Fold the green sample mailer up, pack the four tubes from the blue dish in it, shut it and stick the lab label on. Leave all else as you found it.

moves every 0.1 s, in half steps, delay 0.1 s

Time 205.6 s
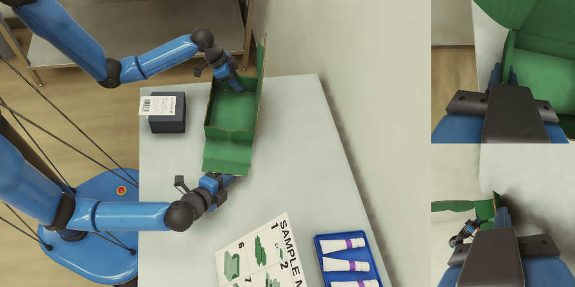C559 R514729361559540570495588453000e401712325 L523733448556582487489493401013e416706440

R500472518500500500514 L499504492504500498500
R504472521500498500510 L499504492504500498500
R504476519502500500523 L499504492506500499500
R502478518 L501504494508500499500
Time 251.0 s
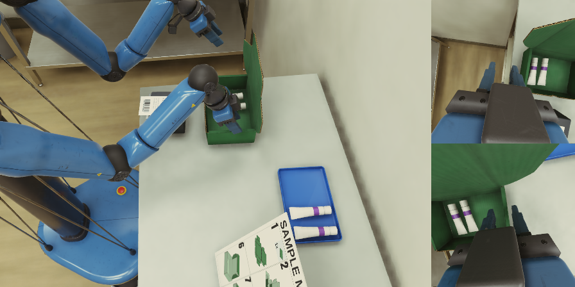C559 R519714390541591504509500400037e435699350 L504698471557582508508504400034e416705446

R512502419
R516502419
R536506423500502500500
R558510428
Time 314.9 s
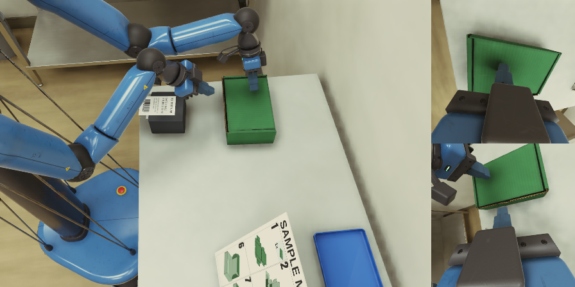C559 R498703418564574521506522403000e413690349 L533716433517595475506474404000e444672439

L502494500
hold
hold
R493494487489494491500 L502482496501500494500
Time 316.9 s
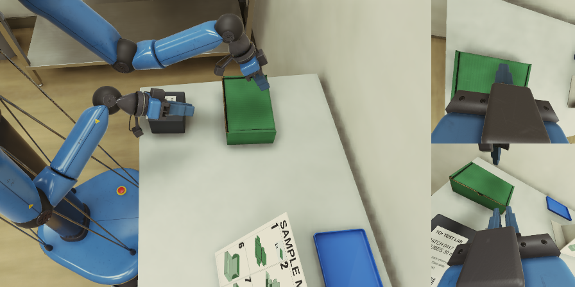C559 R484698396591538518537445425014e391695321 L540702423551585487505483402000e435679431

R476498477478486478504
R476500477476486477500
R476502477476484479500
R476504479478484480500
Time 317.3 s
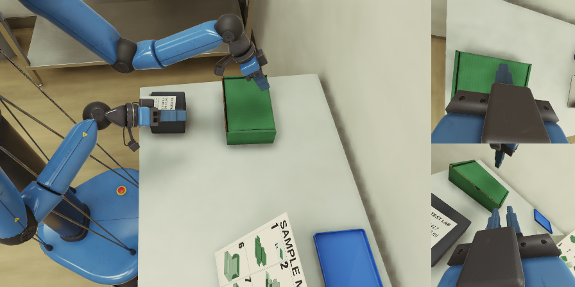C559 R479698390594525524534425444018e384693308 L540702423551585487505483402000e435679432

R474506479478486480504
R474510479478486480500
R474510479478484480500
R472512479476484479500
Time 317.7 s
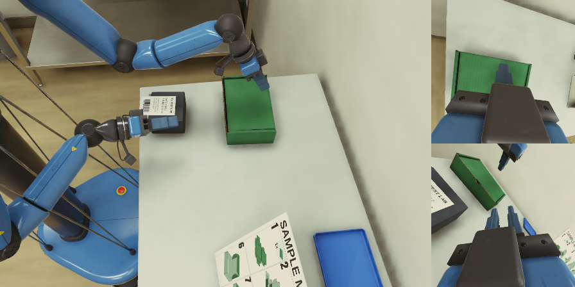C559 R474699386594516530528413459022e380691300 L540702423551585487505483402000e435679432

R470514479476486479504
R470514481478486480500
R470514481478484480500
R470516481478484480500
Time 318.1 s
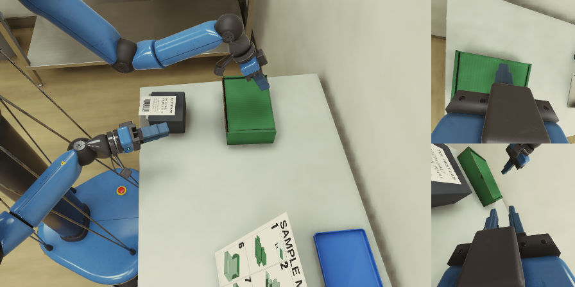C559 R466702381591507540516403480026e374685289 L540702423551585487505483402000e435679432

R468518481478484480504
R466518480476484479500
R468518483478486480500
R481512490487492487500
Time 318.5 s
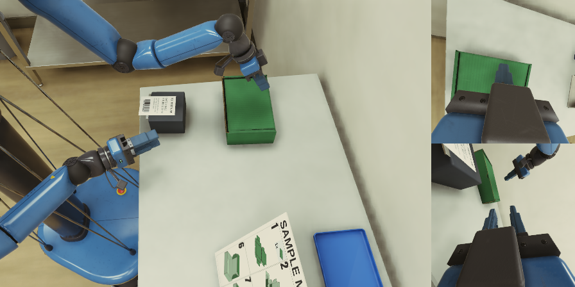C559 R459706377587501550502400499030e368681283 L540702423551585487505483402000e435679432

hold
hold
hold
hold
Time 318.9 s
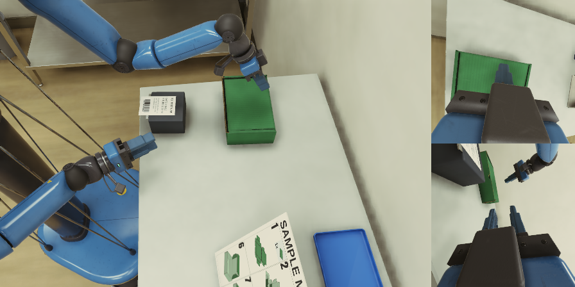C559 R459707377586500551500400500030e368681283 L540702423551585487505483402000e435679432

hold
B497505500
B491513500
B484522500
B479529500
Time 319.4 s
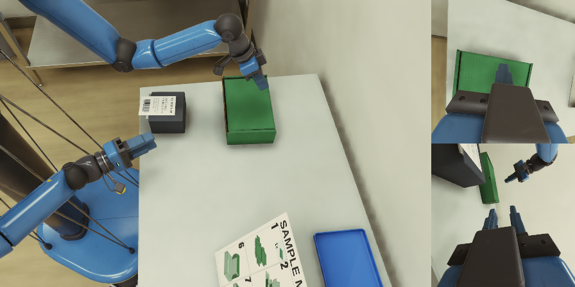C559 R456707379586500551500400500030e364681288 L538703425550586488505483402000e431679436

B476535500
B475537500
B475536500
B477532500
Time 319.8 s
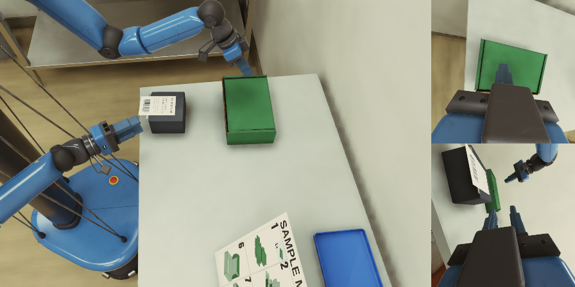C559 R443707395586500551499400501030e351681302 L524702441551585487505482402000e418679451

B481527500
B486520500
B492512500
hold
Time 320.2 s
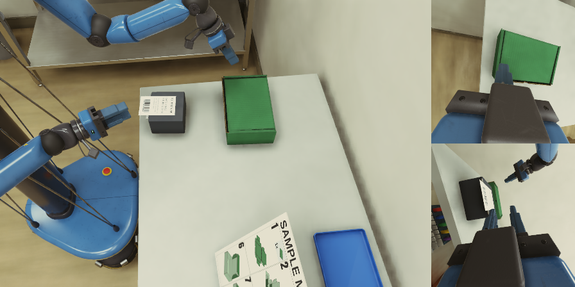C559 R435707404586500551499400501030e345681310 L516702450551585487505482402000e411679459

hold
hold
R500500498
hold
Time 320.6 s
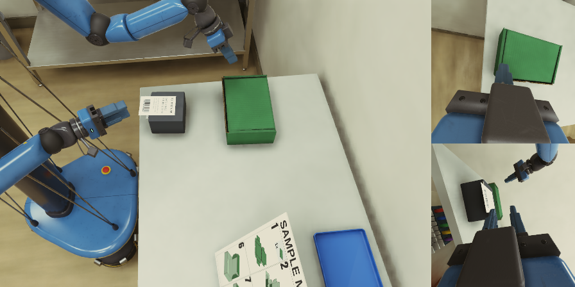C559 R435707404586500551500400500030e344681311 L516702450550585487505483402000e411679459

hold
hold
hold
hold
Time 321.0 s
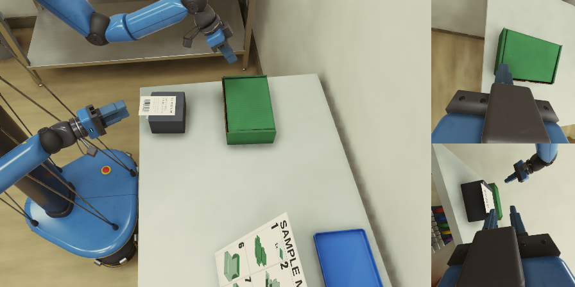C559 R434707405586500551499400500030e344681311 L515702451551585487505482402000e411679460

R502516502
R501530510500498500500
R503534514
R505532515
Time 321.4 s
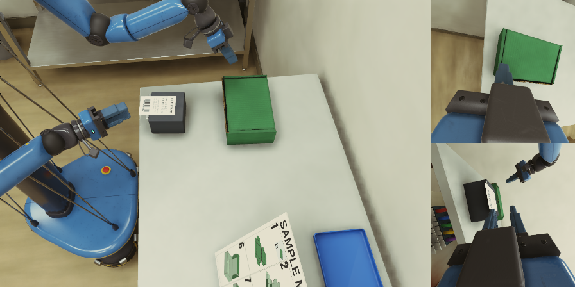C559 R435711406586500552499400500030e346682313 L516702450551585487505483402000e411679459

R510530515
R519528514
R524518517
R526508519
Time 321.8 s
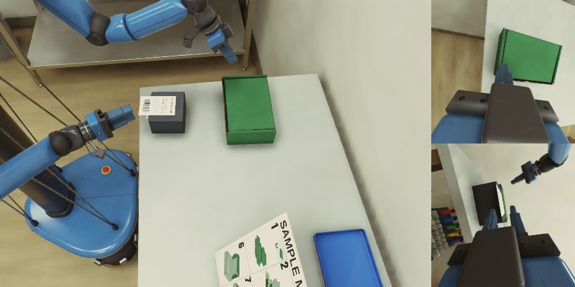C559 R438717410586500552499400500030e347686319 L516702450551585487505483402000e411679459

R528502519
R528500517
R517500510
hold
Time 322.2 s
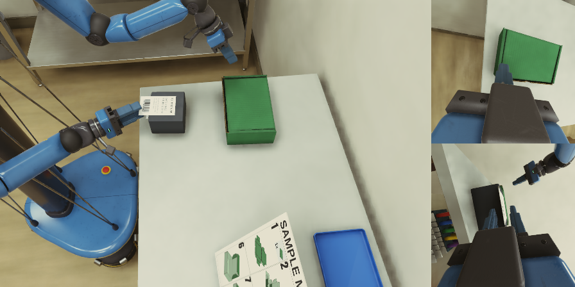C559 R444718414586500552499400500030e348688325 L516702451551585487505483402000e411679459

R500500500
hold
R500500500500500500470
hold
